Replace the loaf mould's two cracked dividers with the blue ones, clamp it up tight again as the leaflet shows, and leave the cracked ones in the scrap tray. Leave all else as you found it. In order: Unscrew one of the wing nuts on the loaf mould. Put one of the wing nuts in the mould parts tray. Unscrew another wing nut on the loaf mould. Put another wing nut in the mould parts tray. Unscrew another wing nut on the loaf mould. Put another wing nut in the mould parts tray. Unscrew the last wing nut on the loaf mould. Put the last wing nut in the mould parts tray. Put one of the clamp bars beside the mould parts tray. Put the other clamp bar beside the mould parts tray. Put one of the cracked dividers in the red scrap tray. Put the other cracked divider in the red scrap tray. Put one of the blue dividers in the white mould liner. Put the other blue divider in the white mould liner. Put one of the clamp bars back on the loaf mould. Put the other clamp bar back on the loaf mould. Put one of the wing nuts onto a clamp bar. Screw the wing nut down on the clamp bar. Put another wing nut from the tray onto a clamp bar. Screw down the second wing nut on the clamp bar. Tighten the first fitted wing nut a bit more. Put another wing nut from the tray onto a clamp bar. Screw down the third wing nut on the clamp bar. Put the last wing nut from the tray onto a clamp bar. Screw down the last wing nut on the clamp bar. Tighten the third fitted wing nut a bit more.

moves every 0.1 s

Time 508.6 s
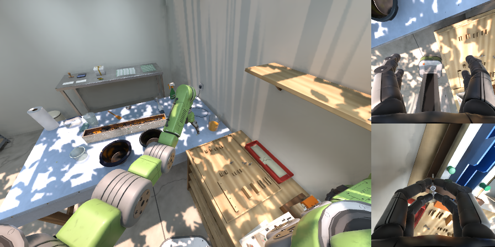C543 R674674293500600501433501425001t518491646i518508645m482509645r482492645e602616264 L496638380499600499600501505126t518574647i518426647m482426647r482574647e472601311

R498498498500539499500t500505498i500496499m500493498r500506498
R498498498500550500500t500505498i500496498m500492497
R498498498500555500500t500506498i500495498r500507497
R499498498500558500500t500507497i500495498m500492496r500508496
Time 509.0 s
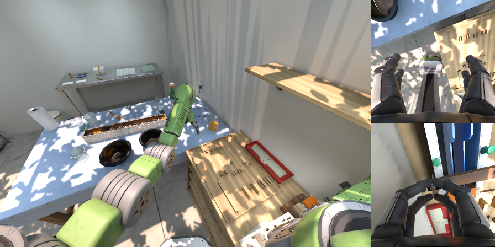C543 R674674292501600501401501488000t518491646i518507644m482508646r482492645e601619264 L496638380499600499600501505126t518574647i518426647m482426647r482574647e472601311

R498498499500558500500
R498498498500558500500t500505498i500496498m500493497r500507497
R498498498500558500500i500497499m500494498r500506498
R498498498500558500500t500504498
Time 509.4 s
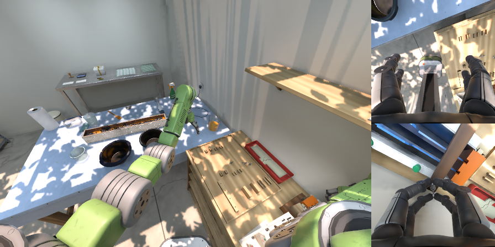C543 R674674292501600500425501566000t518492646i518507645m482508646r482493645e601621265 L496638380499600499600501505126t518574647i518426647m482426647r482574647e472601311

R498498498500558500500i500498499m500494497r500505498
R498499499500558500500t500503498i500499499m500495497r500503498
R498499499500557500500t500502499m500496498r500502499
R498498498500557500500t500503499i500498499m500495498r500503499
